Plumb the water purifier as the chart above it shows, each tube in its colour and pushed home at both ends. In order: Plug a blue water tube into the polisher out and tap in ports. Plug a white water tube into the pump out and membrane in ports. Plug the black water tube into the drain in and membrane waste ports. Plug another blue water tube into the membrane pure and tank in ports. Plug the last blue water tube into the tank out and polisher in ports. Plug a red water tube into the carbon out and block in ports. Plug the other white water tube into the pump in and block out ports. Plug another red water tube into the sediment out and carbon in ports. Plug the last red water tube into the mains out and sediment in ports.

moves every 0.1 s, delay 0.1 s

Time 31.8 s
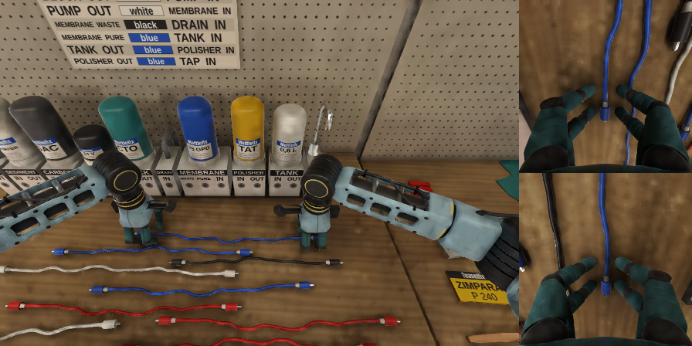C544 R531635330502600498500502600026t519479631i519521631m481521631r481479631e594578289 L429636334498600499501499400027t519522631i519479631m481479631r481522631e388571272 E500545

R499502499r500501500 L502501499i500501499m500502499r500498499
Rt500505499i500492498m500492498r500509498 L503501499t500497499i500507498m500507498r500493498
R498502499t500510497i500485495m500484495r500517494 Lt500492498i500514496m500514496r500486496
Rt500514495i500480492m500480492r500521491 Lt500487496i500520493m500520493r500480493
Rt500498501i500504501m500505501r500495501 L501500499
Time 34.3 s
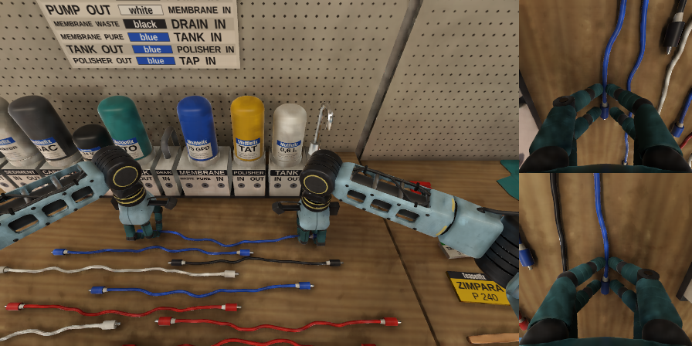C545 R530631329502600498500502600002t519493632i519511633m481514631r481486631e594576289 L430632333497600500500500400002t519507633i519489633m481486631r481514631e388570271 E500545

R500474500500497499500t500510496i500486494m500488496r500512496 L508474499500503500500t500472482i500539472m500535478r500465478
R501475500500495499500t500511495i500485493m500488495r500512495 L509477499500505501500t500474484i500535476m500523485r500476485
R501476499500493500500i500484492m500487494r500513494 L510477499500507501500t500478488i500530482m500518490r500482490
R503477499500491500500t500512494i500482492m500486494r500514494 L512478498500509501500t500482491i500525487m500512494r500487494
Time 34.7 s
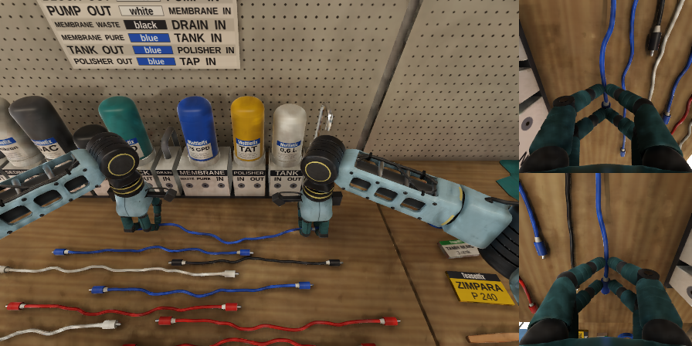C545 R530622330503600498497502600002t519493632i519511632m481511631r481489631e594573291 L432623333497600500498500400000t519507632i519491632m481496628r481505628e388568272 E500545

R504478499500489500500t500513494i500481491m500484493r500515494 L514478498500511500500t500486493i500519491m500506497r500493497e505492510
R505479499500487499500t500514493i500480490m500483492r500516492 L515479499500513500500t500490496i500512495m500501500r500499500
R506480500500485499500t500515493i500479490m500482492r500517492 L517479499500515500500
R507481500500484499500t500515492i500478488m500481491r500519491 L519480498500517501500m500501500
